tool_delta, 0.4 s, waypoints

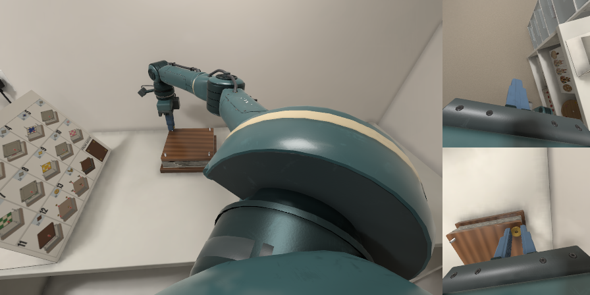R -198 429 647, 0 100 0, -7 0 100, 20. L -468 316 -138, -33 93 17, 44 0 90, 0. Base. Head -64 40. Camera 518, 0 64 77, 100 0 0

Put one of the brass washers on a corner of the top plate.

R501500502500500500494 L500500500 B500500500
